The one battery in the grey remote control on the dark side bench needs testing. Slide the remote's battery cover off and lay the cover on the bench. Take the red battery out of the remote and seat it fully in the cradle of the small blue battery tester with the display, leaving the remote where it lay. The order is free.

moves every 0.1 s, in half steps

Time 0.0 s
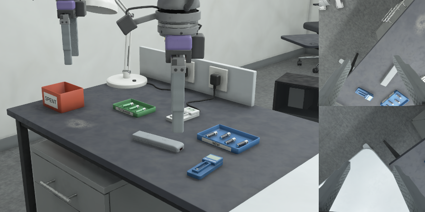C520 R506570424500600501500499600080e410513389 L445569524500600499500501600080e364484462

R500500500500500500460 L500500500500500500476
R500506512501498498460 L508508505500504500500
R501514529503494492460 L523518512499508497500
R504526557504488486460 L543534525499518497500
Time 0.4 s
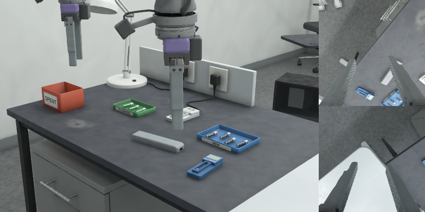C520 R506572428504600502497498600046e408512390 L448571526501600499505501600056e366485464

R504538586507484481460 L562550540498526496500
R505546608511480476462 L580562546499532494500
R502550613512478474500 L586568548499534494500
R500550612512478474500 L586570548499534494500
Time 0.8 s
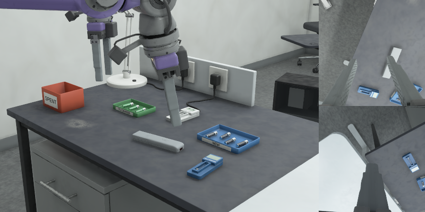C520 R507583451521597511480493598000e404509395 L465585536504600497529502596056e381491475

R502548608512478474500 L585570549497534493500
R503548611512478474500 L582572550498534492500
R503548614510478473500 L577576547500534493500
R502546615510478473500 L562576537499528494500
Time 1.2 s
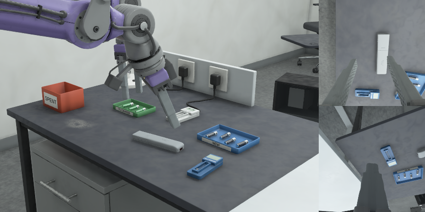C520 R508592472535591522465491593000e403512402 L481599545507600494550501587056e398506488

R501546614512478474500 L543572525500518496500
R500546612512478474500 L525570516499508497500
R499544609512478474500 L513572506
R498544610512478474500 L503562502
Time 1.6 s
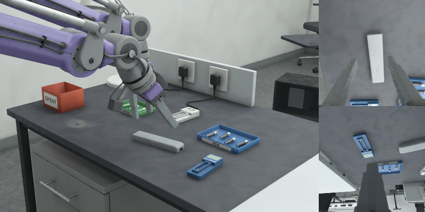C520 R508604500548579538446493584000e404520411 L487618549508599493557501582056e405517495

R497546609512478474500 L500544500
R498546608512478474500 L500524500
R499544609511478476500
R501538591508482479500
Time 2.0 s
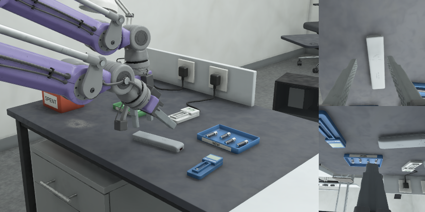C520 R508614524554566552432498574000e406534422 L488622549508599493557501582056e407520496

R500526564505488484500
R500514533504492490500
R499506513
hold
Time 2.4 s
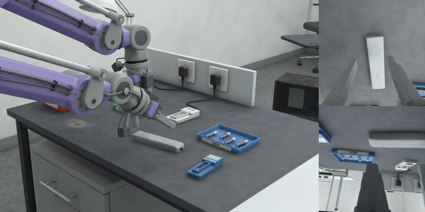C520 R508617531556561556429500570000e407543426 L487622549508599493557501582056e407520496

R500500500 L500500500500502500500
hold
L500500500500500500503
R502504501 L498506503
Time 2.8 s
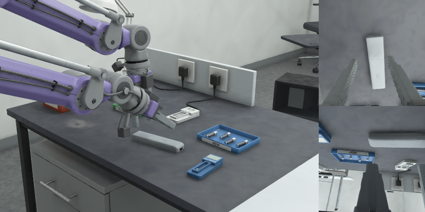C520 R508617531556561556429500570000e407543426 L487622549508599493557501582056e407520496

R502510504 L499516509500500500496
R502520508 L500526512
R504530512 L501532513
R506536516 L502532508
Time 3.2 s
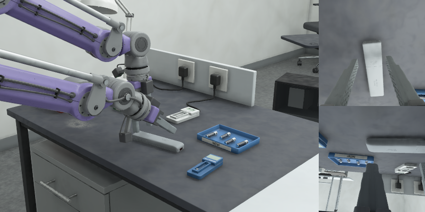C520 R508621532555561556429500570000e407547427 L487627551508599493558501582052e408523498

R507538514 L504530505
R507534512 L503526502
R505528508 L502520501500500500473
R501526506 L500512500
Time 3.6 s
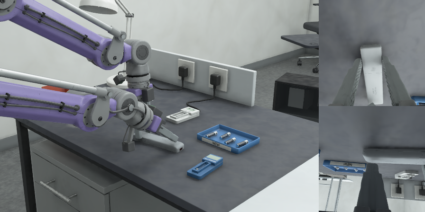C520 R510628535555562556429500570000e408557429 L488633552508599493558501582038e410527499

R499524502500498500500
R499522502
R500524500
R500528500 L500504500500500500500
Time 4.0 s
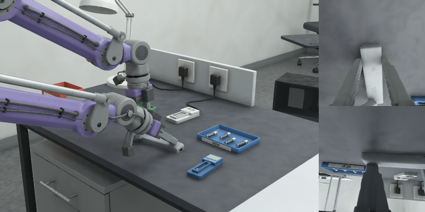C520 R509631535556560557428500570000e408560429 L488633552509599494557500582037e410527499

R502532501
R503534502 L503502499499500502500
hold
L502504501
hold
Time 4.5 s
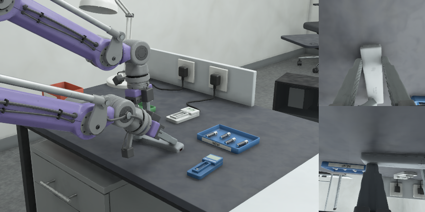C520 R509631535557558558428500570000e408559429 L488633552509599494557500582037e410527499

hold
L501502503
L497502505
L493502507
L488502511
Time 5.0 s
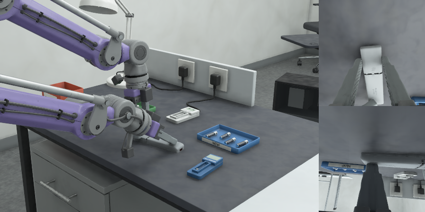C520 R509631535557558558428500570000e408559429 L487633552509599494557500582037e409526499

L487502513
L487504513
L488504511
L492504509
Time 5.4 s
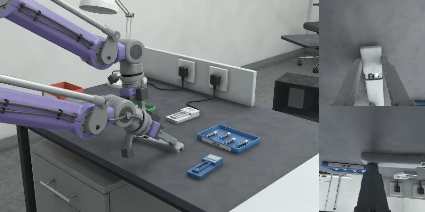C520 R509631535557558558428500570000e408559429 L483633554509599494557500582037e408525500

L496504507
hold
hold
hold
L500498504
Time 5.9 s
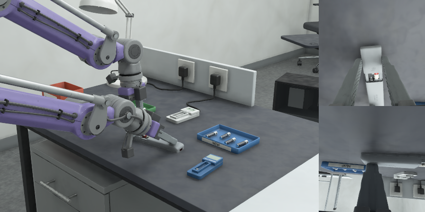C520 R509631535557558558428500570000e408559429 L482633555509599494557500582037e408525500

L493494507
L483492515
L473494523
L467502529
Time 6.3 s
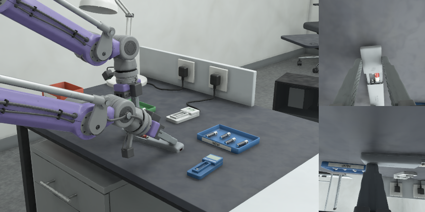C520 R509631535557558558428500570000e408559429 L478630558508599494557500582037e405523501

L465512532
R503530499 L463516531
R502528501 L466516531
R503524502 L477518521
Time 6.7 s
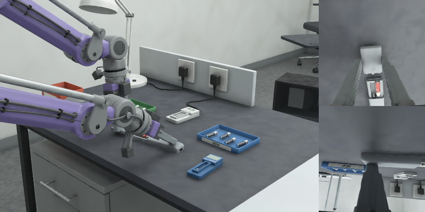C520 R509631535556559558428500570000e408559429 L470632564509599494557500582037e403522504

R503522502 L488520511
L497518505
L501512503500500500514
L503508502500500500513
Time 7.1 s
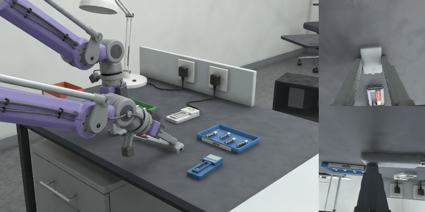C520 R509631535556559558428500570000e408559429 L468635565509599493557500582037e402523505

hold
hold
hold
hold
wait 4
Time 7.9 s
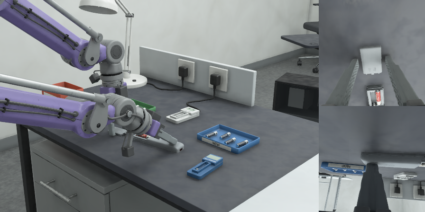C520 R509631535556560558428500570000e408559429 L468635565509599494557500582050e403523505

L502508504
L504508505
hold
hold
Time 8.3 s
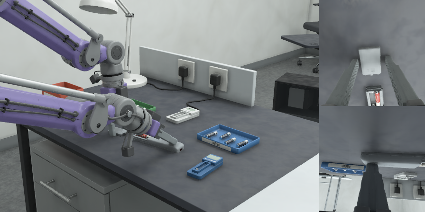C520 R509631535556560558428500570000e408559429 L468636565509599494557500582050e403524506

L502492501
L504480500500500500460
L509470496498500499460
L518466490494500494460
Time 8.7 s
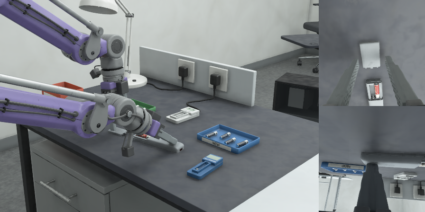C520 R509631535556560558428500570000e408559429 L470630565510599493557500582041e402521504

L537470479490500486500
L555478469486500481466
L561484463485500479500
L559486464485500479500
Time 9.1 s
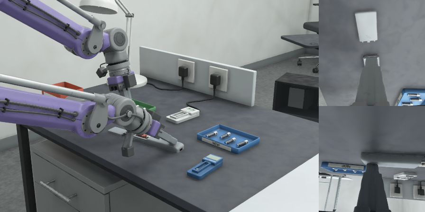C520 R509631535556560558428500570000e408559429 L481625557523596483557500582000e402520503

L549488472487500482500
L537494483490500489500
L521498492494500494500
hold
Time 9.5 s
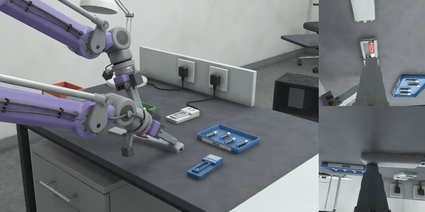C520 R509631535556560558428500570000e408559429 L487623554530593478557501582000e403521503

hold
L501504503
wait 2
L500518504
L497534508
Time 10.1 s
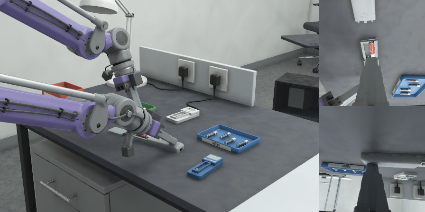C520 R509631535556560558428500570000e408559429 L486624554531593478557501582000e403521503

L497540508500498500500
L498540506
L500534504
L501528503
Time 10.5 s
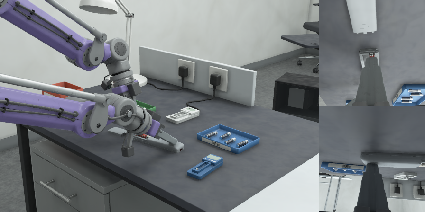C520 R509631535556560558428500570000e408559429 L486632555531593478557500582000e404525505

L502522504
L502526504
L501526506
R505522503 L500526507
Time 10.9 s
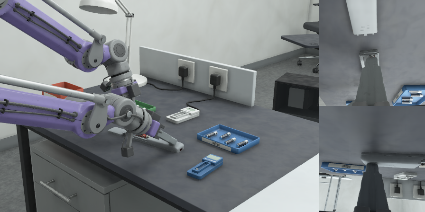C520 R509631535556560558428500570000e408560429 L485632555532592478557500582000e404525506

L499524509
L498524511
hold
hold
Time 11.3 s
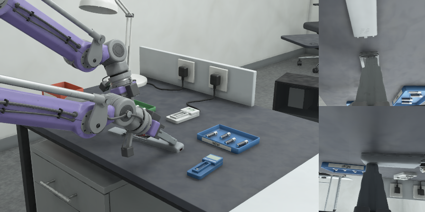C520 R509631535556560558428500570000e408560429 L484632555532592478557500582000e404525506

hold
hold
hold
L504496505
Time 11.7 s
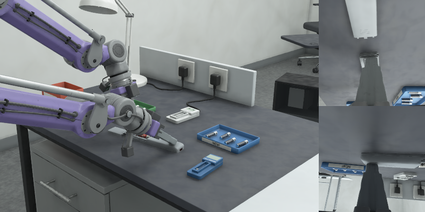C520 R509631535556560558428500570000e408560429 L484632555532592478557500582000e404525506

L505474503501500503520
L515462495
L520464487
L516480489
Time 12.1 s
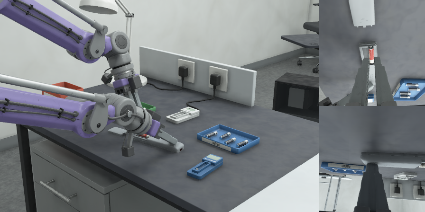C520 R509631535556560558428500570000e408560429 L486626555531593478557501582009e403522503

L508496498
hold
hold
hold
hold
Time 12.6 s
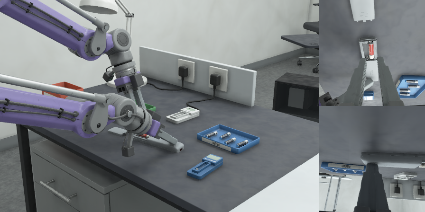C520 R509631535556560558428500570000e408559429 L487624554531593478557501582020e403521503

L504512500505502508500
L508522498511502516500
L512530496518504524500
L513534494522504528500
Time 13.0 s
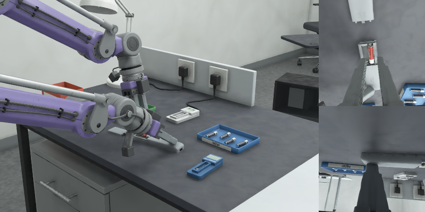C520 R509631535556560558428500570000e408559429 L489628553518598487559500581020e406524501

L512530496517504522500
L508526498509502515500
L503520502
L502514501502500501491
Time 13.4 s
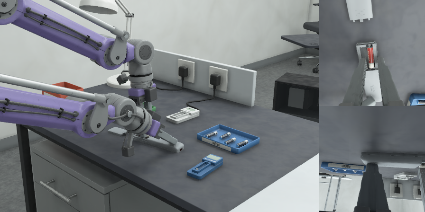C520 R509631535556560558428500570000e408559429 L490633552508599493560501580020e411529500

L501508503500500500500
hold
L502508501500500500495
hold
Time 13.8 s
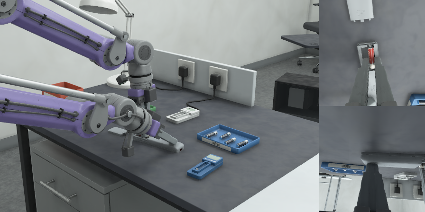C520 R509631535556560558428500570000e408560429 L490633552508599494559500580009e411528499

hold
hold
L502508504500500500496
hold
hold
L503508502
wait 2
L502502504
L502496504
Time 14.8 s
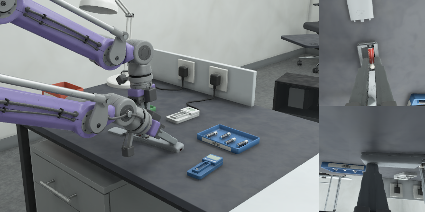C520 R509631535556560558428500570000e408559429 L490632552508599494560500580009e411528499

L502488504
L502482504
L503480502
L504478500
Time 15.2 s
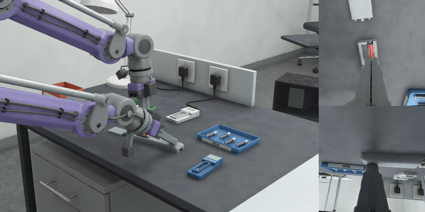C520 R509631535556560558428500570000e408559429 L490628552508599494559500580000e410526499

L504486500
hold
hold
hold
L493512507490498489500
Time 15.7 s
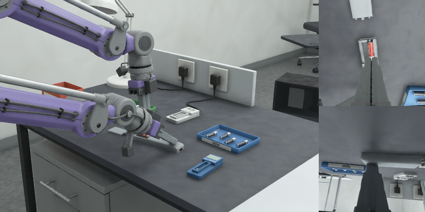C520 R509631535556560558428500570000e408559429 L490626552509599494559500580000e409525498

L485520512480496475500
L480522516477496469500
L483520515480496473500
L492522509486498484500
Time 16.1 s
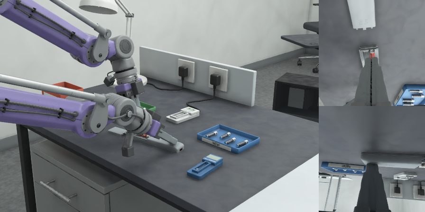C520 R509631535556560558428500570000e408559429 L486630554528594480557500582000e404524504

L500524504
L502524504
L500524504
L498524506
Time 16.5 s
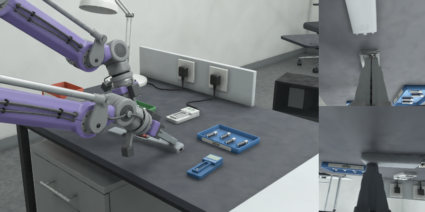C520 R509631535556560558428500569000e408560429 L486632554531592478557501582000e404525505

L496524510
L494524510
L492520512
L491500513502498504500
